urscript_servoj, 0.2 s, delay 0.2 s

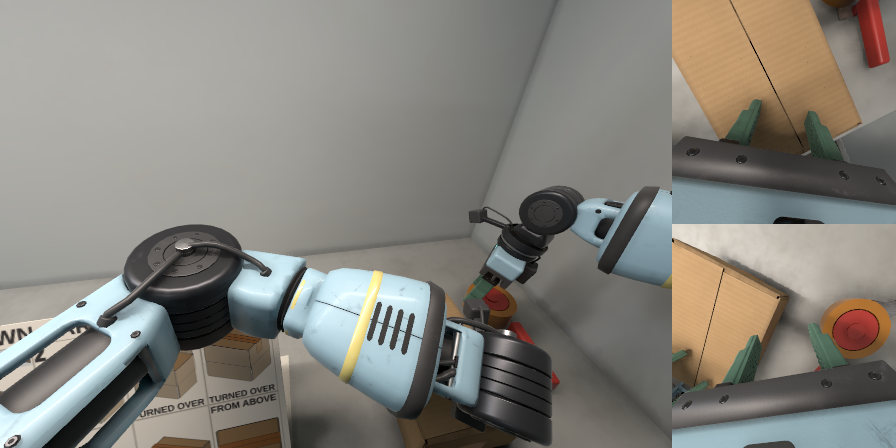R joints 119 54 -100 92 102 -73 -13, 550 -286 948, 7 24 -97, 76 -65 -11, 60. L joints 114 -14 -100 95 63 -78 87, 384 -193 920, 39 -20 -90, -46 -89 0, 56. Torso joints 430. Base. Head 0 34. Camera 189 1 1358, 83 0 -56, 0 -100 0
servoj([2.0783, 0.9364, -1.7427, 1.6073, 1.7793, -1.2656, -0.2190]) # right
rq_move(116) # right
servoj([1.9888, -0.2412, -1.7413, 1.6589, 1.0935, -1.3581, 1.5169]) # left
rq_move(126) # left
set_torso([0.430])
set_base([0.000, 0.000, 0.0000])
set_head([-0.0013, 0.5988])

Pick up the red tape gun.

servoj([2.1102, 0.9234, -1.8078, 1.5456, 1.7463, -1.2848, 0.0036]) # right
servoj([1.9824, -0.2456, -1.7591, 1.6460, 1.0929, -1.3377, 1.5143]) # left
rq_move(127) # left
set_torso([0.432])
set_head([-0.0019, 0.6003])
